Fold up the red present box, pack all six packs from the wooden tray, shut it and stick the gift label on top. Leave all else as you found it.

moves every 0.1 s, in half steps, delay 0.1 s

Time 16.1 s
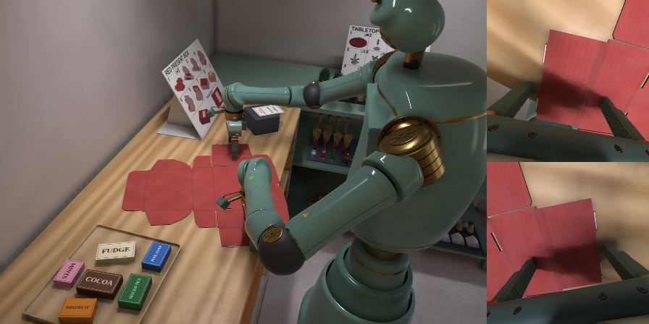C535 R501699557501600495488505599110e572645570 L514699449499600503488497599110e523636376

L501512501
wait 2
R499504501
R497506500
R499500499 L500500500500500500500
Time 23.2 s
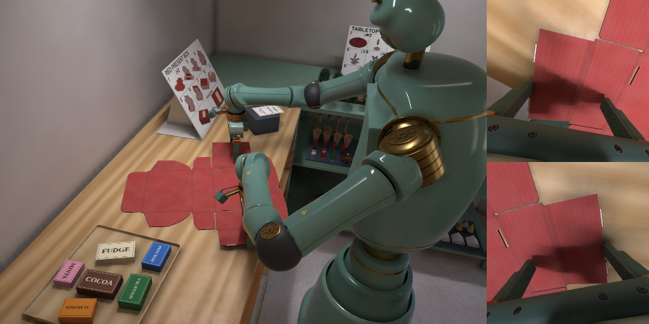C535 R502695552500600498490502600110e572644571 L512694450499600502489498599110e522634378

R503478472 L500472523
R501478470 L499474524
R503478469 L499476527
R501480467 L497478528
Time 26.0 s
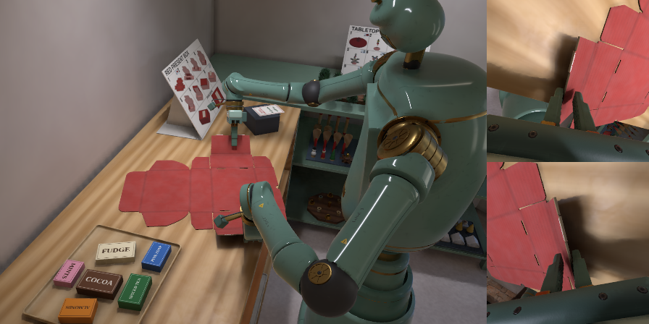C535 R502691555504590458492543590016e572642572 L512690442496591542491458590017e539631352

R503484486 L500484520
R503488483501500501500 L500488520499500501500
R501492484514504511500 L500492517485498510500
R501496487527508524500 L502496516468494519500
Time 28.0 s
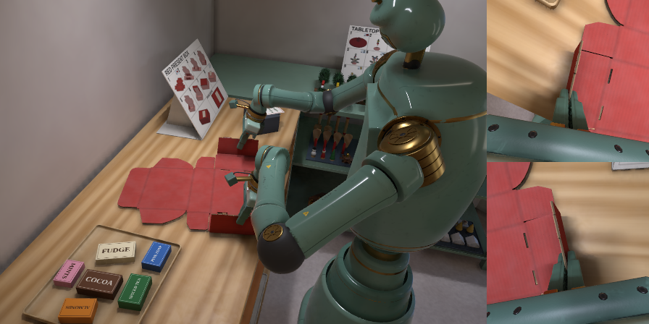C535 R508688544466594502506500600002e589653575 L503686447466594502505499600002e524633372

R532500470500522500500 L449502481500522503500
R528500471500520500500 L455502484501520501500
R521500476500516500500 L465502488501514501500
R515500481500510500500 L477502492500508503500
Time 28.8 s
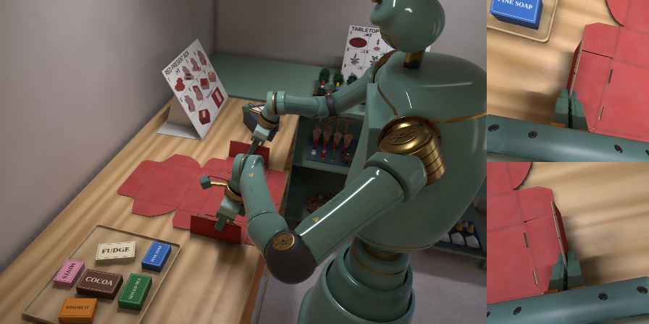C535 R516688536467594508525500597002e590656573 L491686442468594509525500597002e526631367

L500500500500500500500
hold
hold
R501498499500500503500
R501498499500500503514 L500500500500500500515
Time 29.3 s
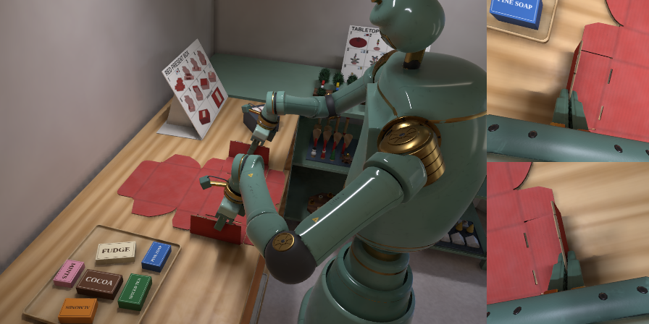C535 R516688536468594508525500597002e590656573 L491686442468594509526500597002e526631367

R500498497501500501509 L500500500500500500509
hold
R500500500
R501500501501500507500 L500500500503498508500
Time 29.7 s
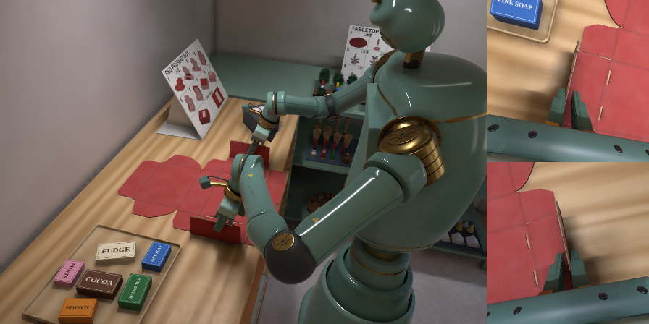C535 R516688536467594509525500597011e590656573 L491686442467594509526500597012e526631367

R501500501506500525500 L500502500507498527500
R501500499510500541500 L500502500509498542500
R501500499515500551500 L501502499512500551500
R500500500516500555500 L500500500516500555500
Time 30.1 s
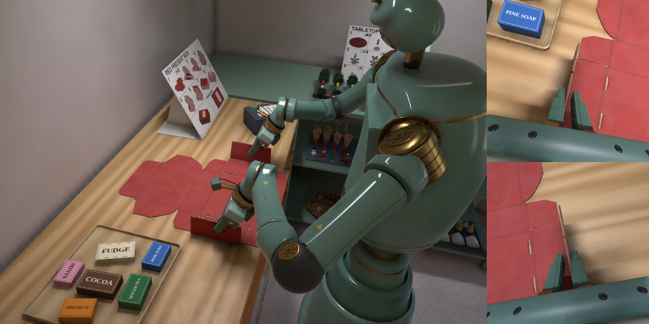C535 R516688536440579516526500597012e600658575 L491687442440579515525500597012e531635363

R500500497516500558500 L500500500516500558500
R500498497516500561500 L503500500516500561500
R501500499516500561500 L503500500516500561500
R501500499516498561500 L503502500515500559500
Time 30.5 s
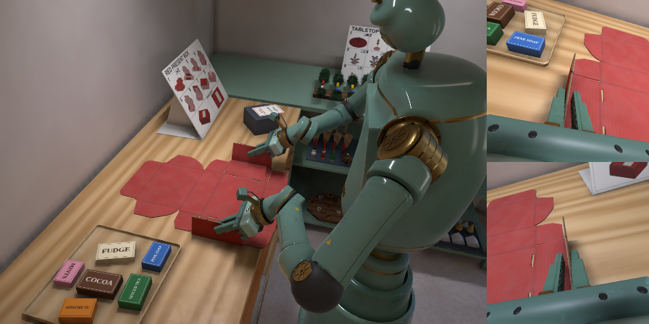C535 R516688537416550523526500596012e613660575 L491686442416549521524500597012e540643360

R501502499515498556500 L501504501515500556500
R503502497512498545488 L503502503513500547488
R503502494507498524500 L504500501507500527500
R501502496503500508500
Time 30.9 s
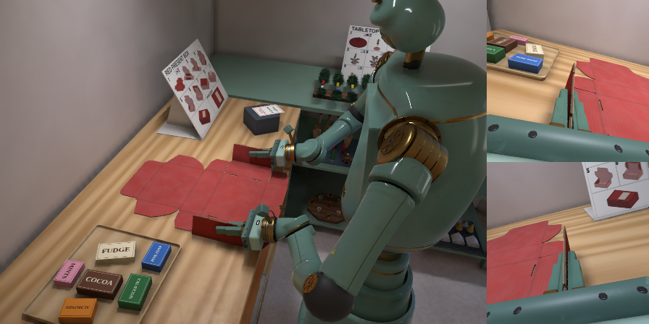C535 R516688536405519526526500596002e618663573 L491686442405519525526500597003e545649361

hold
hold
hold
hold
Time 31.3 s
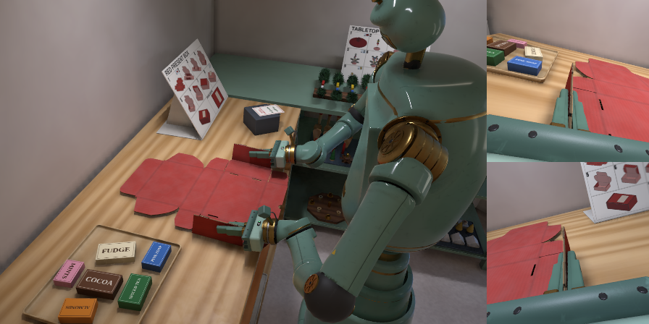C535 R516688536405520526527500596002e618663572 L491686442405519526526500597003e545649361

hold
R493494501494498486500 L492496503500496486500e487490502
R486484506488498472500 L484486504497494469500e476476499
R485478507486498466500 L482474504494494463500
R485478507481500465500 L482474502497494460500
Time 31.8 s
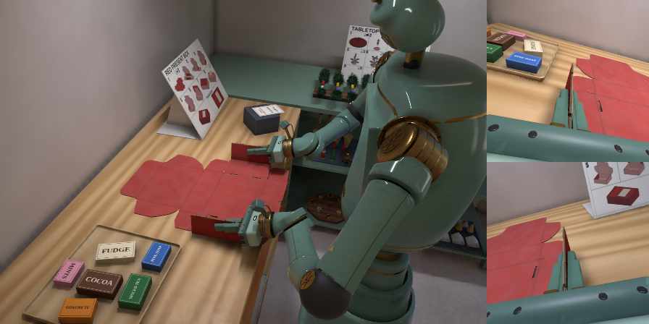C535 R513685538411540523527503596002e615661575 L489683443411539524525498597003e542644360

R482478516464506462500 L473476496509488448500
R478480523446514458500 L466476492523478436500
R478484526439522457500e446478515 L465480488528470432500
R483488526440528455500 L469484486526464430500
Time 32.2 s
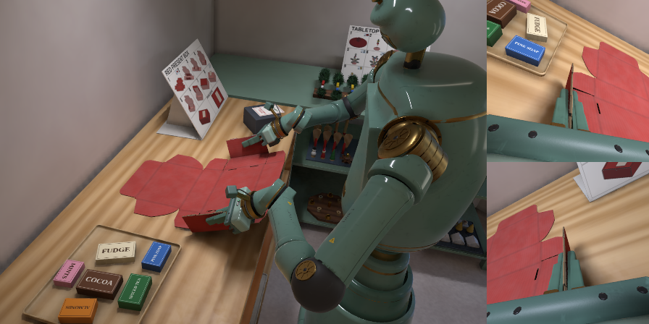C535 R509681542426566513538525589002e606656578 L483679442429566525511476596003e536635358

R496492521444534454500 L480490483523458430500
R509496514447538454500 L491494480518454433500
R518500510451544452500 L503500477512452433500
R523502508458548451500 L507502479508448435500
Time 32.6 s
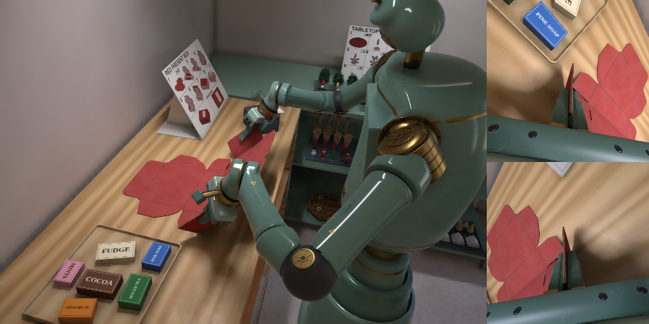C535 R509680546454589497570538561002e596653579 L481677438462589525470462588003e532629359

R524504507463550449500 L510506479501444436500
R526506505468554447500 L514508480495444436500
R527506504475556445500 L517510480488444438500
R528506503481556445500 L520510483482442441500
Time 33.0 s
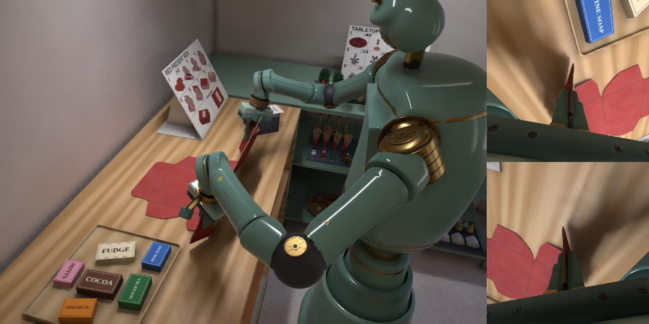C535 R515681547486598483596517522002e588646581 L483678434496597522427482566003e527626363

R528506500488556444500 L524510484477442441500
R528508497495552442500 L525512486471448441500
R525512497496540435500 L523516488468462435500
R521514498495524434500 L518518493468476432500
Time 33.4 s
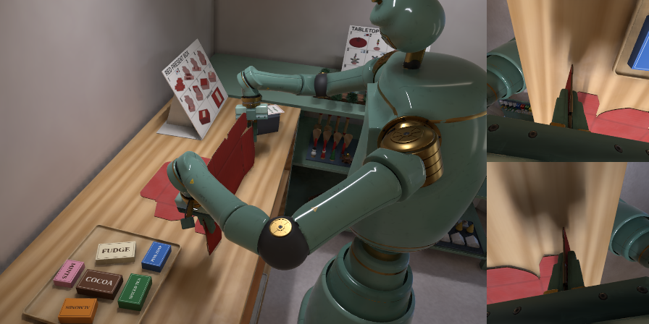C535 R520682546521594472596475487002e578637581 L487679432531594514410525535003e520622372

R516522501497510441500 L518528493474490441500
R510522498497502452500 L517530497481498451500
R508516494497498460500 L514522500483500458500
R508514494497498466500 L513516501484502465500e488528592
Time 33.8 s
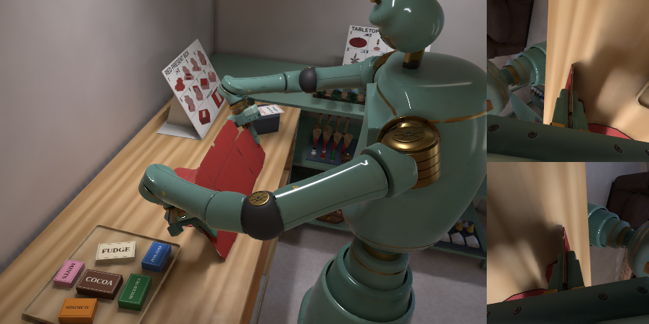C535 R523685546553577464578439486002e565631574 L490684430564577506425561525003e514623390

R504510496501498482500 L509510503488502477500e499530564
R501504499507498499500 L509506503494504494500
R499494499512498525500e533502535 L504494504502504521500
R493488499517496548500 L500484506508502544500
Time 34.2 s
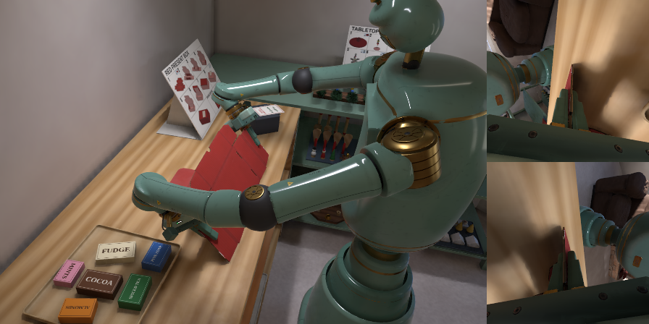C535 R523685546555575463577437486002e564630573 L490684430565575505426562525003e515627391

R489484500519494561500 L493478507512504556500
R482486502518488568500 L489482509518510562500
R477490503516476572500 L486486511522524563500
R476494502515460568500 L483488514522540558500
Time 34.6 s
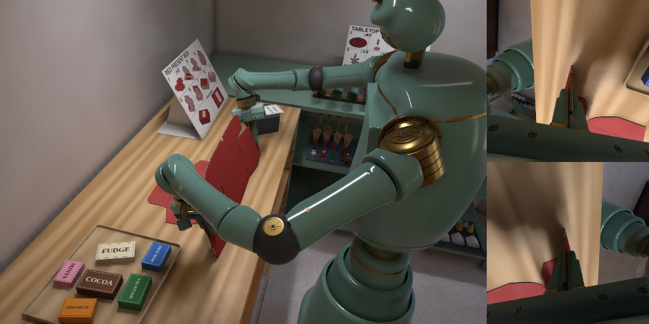C535 R520682547517595475597480490002e579635583 L487680431526596513409519538003e523630372

R473494502516450561500 L482490516516552555500
R470496502522446558500 L480492517510556555500
R470496499527444558500 L483494517503556557500
R473494496532444556500 L487494519499554558500
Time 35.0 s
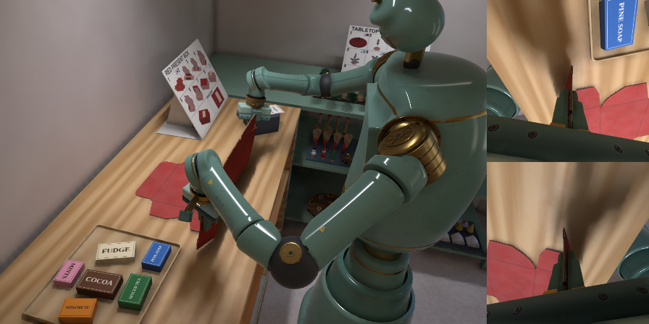C535 R514681547483598486594520528002e588642584 L482678435490598519432479571003e530636366

R476494493536450555500 L490494518494548558500
R479496490534458548500e538536493 L493496518491540552500
R483496489534464542500e534538486 L496500516488534547500
R484498487536468538500e534536483 L497502514485530544500
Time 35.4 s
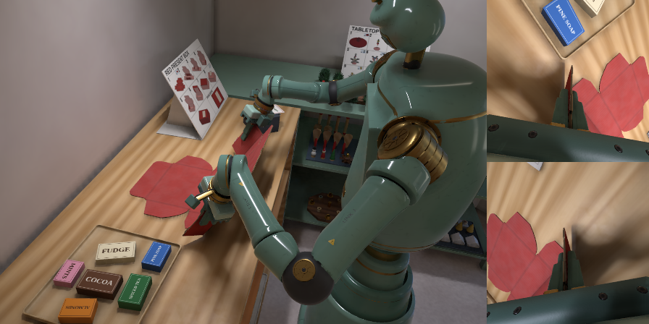C535 R509680546452588500566536566002e595649582 L480677438456587523475464590003e536640362

R489498486536470538500 L502502516482528544500
R496500484539472538500 L509506514481526545500
R501502482541474538500 L514510511479524547500
R510506479543476536500 L521512510478520545500
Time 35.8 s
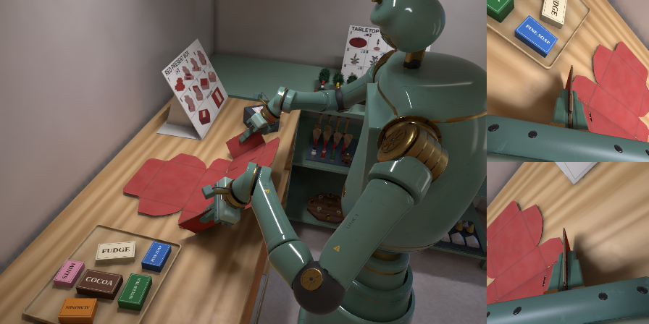C535 R508680544434574510545529584002e602653581 L482678441435572524502471596003e541644360

R515508476544478535500 L526516508475518546500
R518510476547480535500 L528518508474514547500
R521514476546484536500 L528522505476510547500
R524520479539490541500 L527528501485504547500
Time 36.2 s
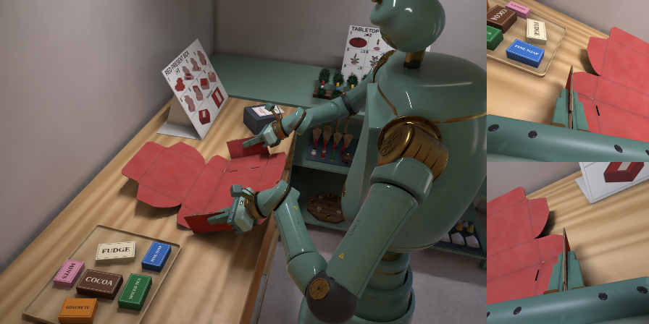C535 R512683539415547521527506596002e610657579 L488681443414545523523494597003e548650359

R525524483530494544500 L527530498493500547500
R524524487520496542500 L524532496500496542500
R520520488512496534500 L518526496505496530500
R513512490 L508516497503496514500
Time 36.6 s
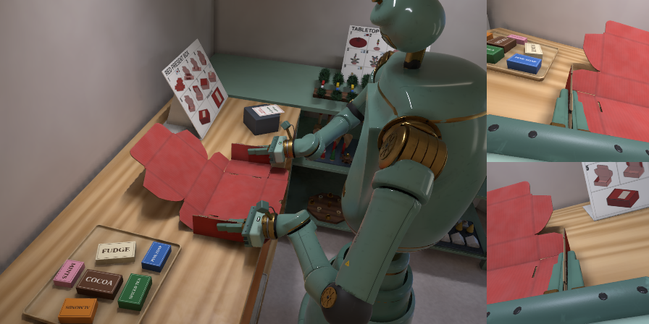C535 R516687538405522524525501597002e618661575 L492686443405519525525499597003e556656361

R507506493503498506500
R504502493 L500506500499496499500
hold
R507500490500498503537 L503504497499496499538
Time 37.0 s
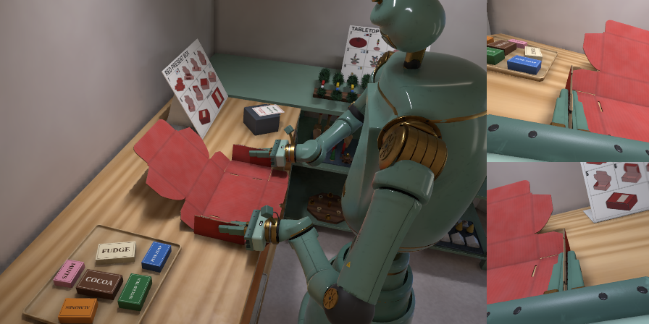C535 R516688538405520525525500597002e618661574 L492686443405518525525500597003e556656361

R518500484 L513504493500498497500
R525498483501500504540 L515502490501498499540
R518494496503500503540 L508496489501498501540
R510492510500500500540 L498494484499500499540
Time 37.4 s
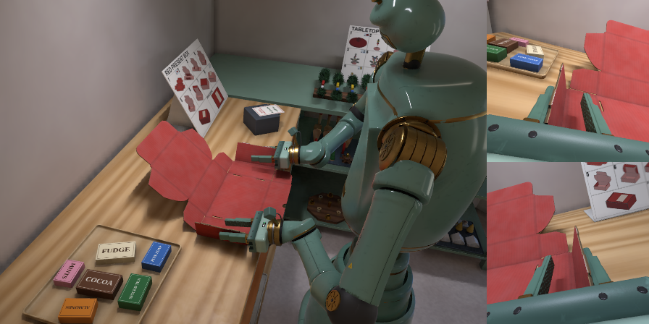C535 R520688536405519525525500597076e621662574 L495687441405519524525499597073e557656359

R507488524499500496514 L493488473497500494517
R497480531490496487500 L488482466500500483486
R473462524470486471500 L483478469505502458500
R452448515453476459500 L481476476509506436500
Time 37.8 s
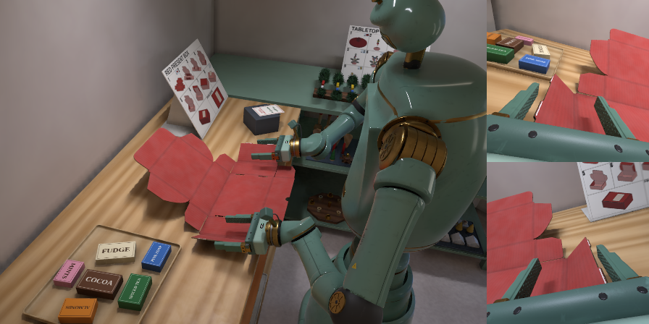C535 R518683541407532518522507597090e620654582 L492683435409533525525495597090e555647352

R448442505447472454500 L487474482509508428500
R453444499450476454520 L491472483511506429500
R460462481460480450500 L496472484509504431500
R461480459470482442500 L500470486508500432460
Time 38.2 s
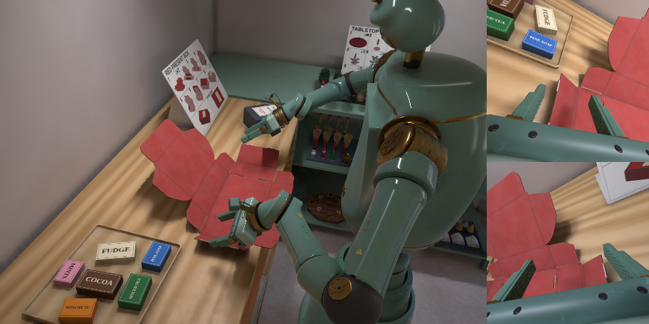C535 R508673540423563487513535593110e607637593 L490678431438571533521475595070e547629345

R467504428482484435500 L520476500504488433460
R475526403496486429500 L547484518496474432466
R483540394512490439500 L568494533487462436500
R486546400525496454500 L582502542478456442500
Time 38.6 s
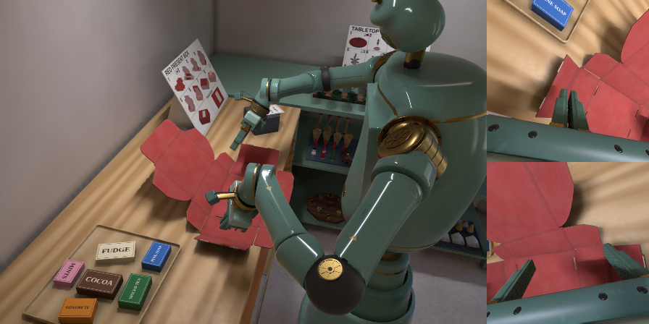C535 R502678522461590479520530593110e577635582 L499675434472593525491472596004e537626352

R491550410534502471500 L590504546474452447500e420500590
R495552417541504487500 L594502547474448447500e423486593
R498554439534504497500e441508417 L594510547476442456500
R498556462523504500500 L594522547478436471500
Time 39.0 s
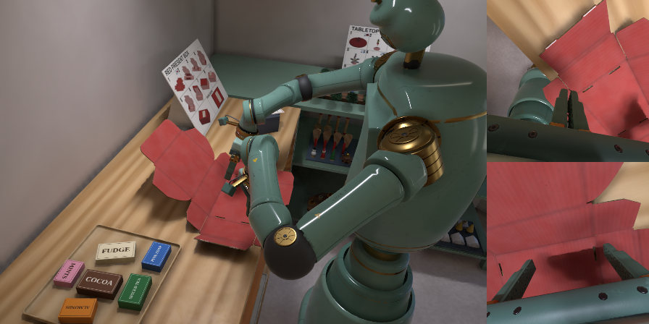C535 R500689505474596504524502597110e558635561 L518676444503600504449498586004e522625370

R501538484 L587536543484430490500
R503518494 L580548536486428506500
R501502499 L574552530489428514500
L572552529489428517500e491534575
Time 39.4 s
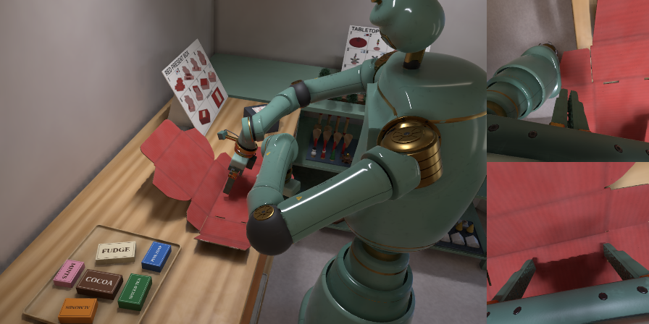C535 R500694502474596509525498597110e557637557 L535686452503600497413504549004e517629384

L548534519493450513500
L520512508
hold
L500500500500500500500
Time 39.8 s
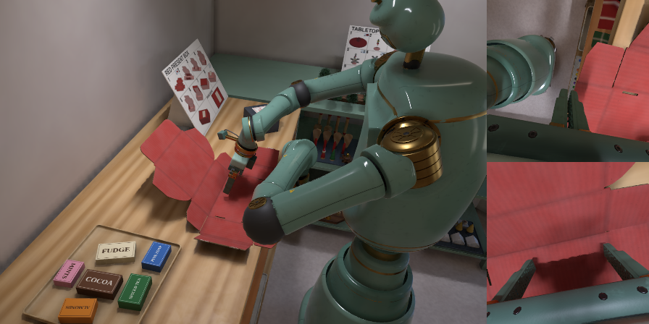C535 R500694502474596508525499597110e557637557 L541690455498600494404500528004e517632391

hold
hold
R514510497 L517534500511500511500
R525518494 L530568501520498522500
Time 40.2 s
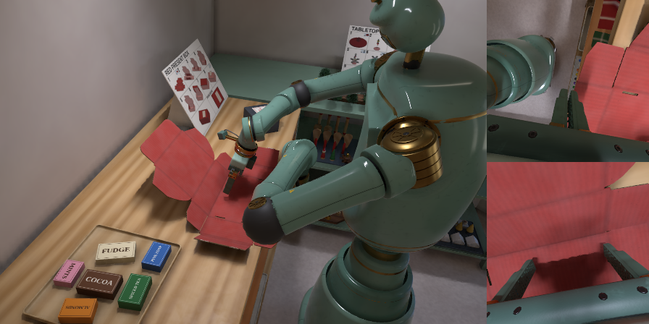C535 R501695502474596508526499597110e557638557 L542693455495600496404496528004e518635390

R525522494500502500500 L524584504526496531500
R517520497 L506584508527496535500
R508520497 L490576510526498539500
R504520499 L479560510524498541500
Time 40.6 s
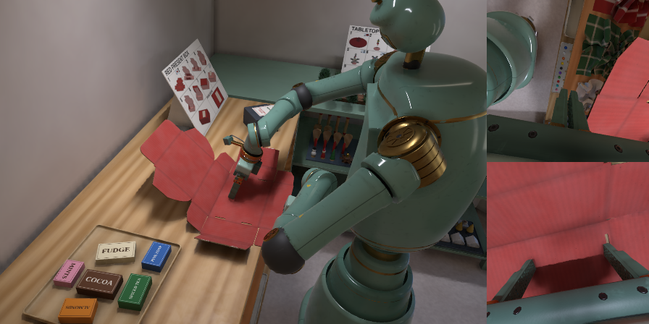C535 R505699502473596508527499596109e559640558 L544711457470595513408468522004e530650385

L466530512516498530500
L459502510509500517500
L470472507
L493452501501500499500
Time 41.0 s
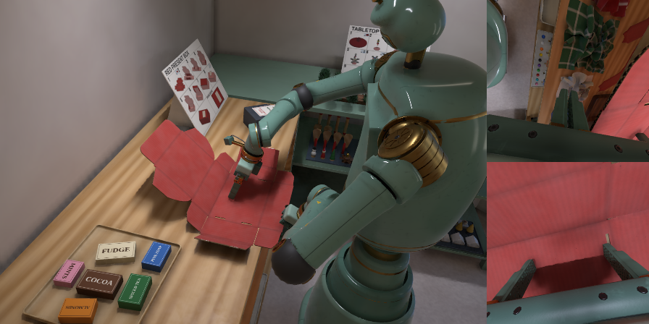C535 R505699501472596508527500596109e559640558 L537712459457588520414453519004e531651383

L504444499e486482497
L501442499500500494500e483480497
L496440501500500492500e482476496
L487442504501500490500e477470495
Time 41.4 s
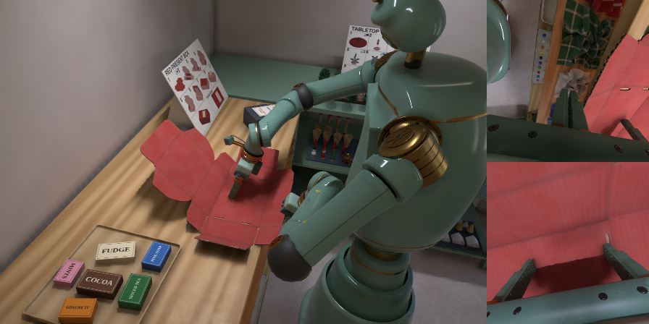C535 R505699501472596508527500596109e559640558 L538700458461590520411458519003e528647382

L476448507501502487500
L465452510501502484500
L458458512505502480500
L453466513508504474500
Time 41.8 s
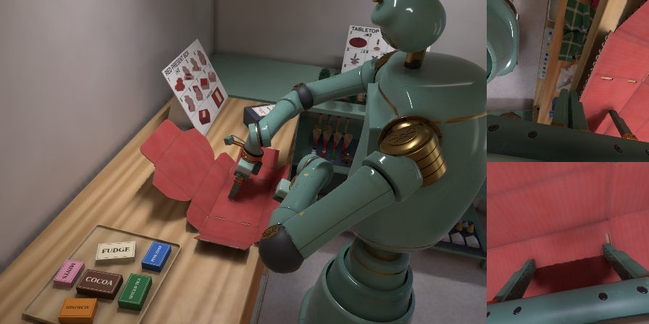C535 R505699501472596508527500596109e559640558 L533690460473594523407468520003e523638380

L451474513511504472500
L446480515515504470500
L444488515518506473500
L441498515520504477500
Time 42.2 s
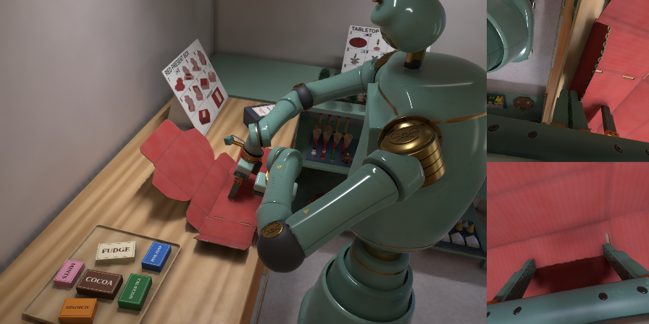C535 R505699501472596508528500596109e559640558 L523686463495594533403487522003e523632373

L442510513514502486500
L446520512
L465516507
L487504502
